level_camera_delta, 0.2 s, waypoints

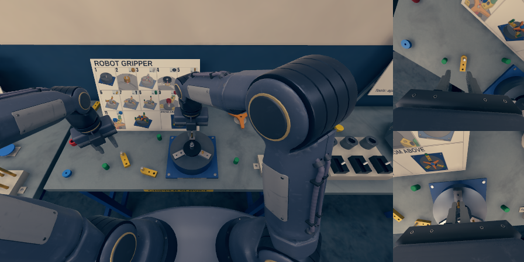R -16 542 378, 0 100 0, 100 0 0, 6. L -307 524 305, 0 100 0, 86 -1 51, 38. Base. Head 0 54. Camera 646, 0 81 58, 100 0 0

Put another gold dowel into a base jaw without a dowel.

R500505500500500500494 L500500500500500500500 B500500500
